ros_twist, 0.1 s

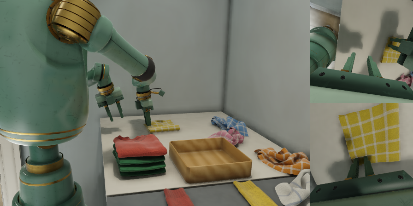R 495 60 817, 14 -6 -99, -36 -93 0, 16. L 330 67 873, 31 -3 -95, 87 -38 30, 36. Base. Camera -242 -977 1222, 58 78 -24, 80 -60 1

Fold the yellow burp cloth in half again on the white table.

right_twist: {linear: {x: 0.008, y: -0.018, z: 0.098}, angular: {x: 0.00, y: 0.00, z: 0.00}}
right_gripper: {position: 0.016}
left_twist: {linear: {x: 0.000, y: 0.000, z: 0.000}, angular: {x: 0.00, y: 0.00, z: 0.00}}
left_gripper: {position: 0.036}
cmd_vel: {linear: {x: 0.000, y: 0.000}, angular: {z: 0.00}}
